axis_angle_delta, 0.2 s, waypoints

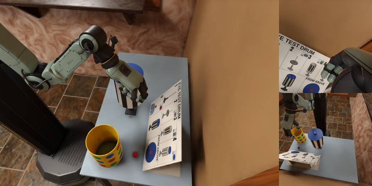R 610 54 1147, -1 -4 -100, 98 -19 0, 50, tips 19 21 148, 31 91 150, 8 91 150, -14 48 80. Camera 760 -339 1715, -17 57 -80, 96 27 -1

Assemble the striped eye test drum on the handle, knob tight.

position: 0.9 -2.3 -0.7; rotation: -0.08 0.00 -1.00 9.0; gripper: 5.1; thumb: 0.0 0.0 0.0; index: 0.0 0.1 0.0; middle: 0.0 0.0 0.0; ring: 0.0 0.0 0.0
